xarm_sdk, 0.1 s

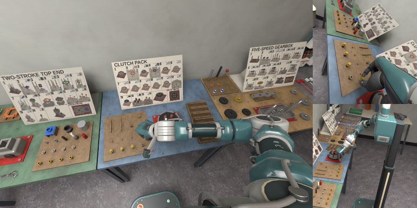R 399 -11 891, 5 -1 -100, 70 71 3, 1, tips 15 35 125, 16 57 126, 6 45 63, -10 43 56, -22 42 51. Base. Head -11 53. Camera 126 -18 1528, 59 -11 -80, -19 -98 0
arm.set_servo_cartesian([399.4, -11.2, 891.3, 178.5, 2.7, 135.4])
arm.set_gripper_position(9)
arm.move_thumb(15.1, 34.9, 124.7)
arm.move_index(16.2, 57.0, 125.6)
arm.move_middle(6.4, 44.8, 62.7)
arm.move_ring(-9.9, 42.6, 56.0)
arm.move_little(-22.2, 42.3, 50.7)
base.move(0.0, 0.0, 0.0)
head.move(-11.0, 53.0)

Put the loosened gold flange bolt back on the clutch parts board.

arm.set_servo_cartesian([391.7, 4.2, 870.7, 177.9, 3.0, 124.2])
arm.set_gripper_position(0)
arm.move_thumb(17.4, 46.8, 120.9)
arm.move_index(17.8, 45.9, 121.8)
arm.move_middle(6.3, 44.9, 63.1)
arm.move_ring(-10.0, 42.4, 56.2)
arm.move_little(-21.8, 41.8, 51.1)
base.move(0.0, 0.1, 0.0)
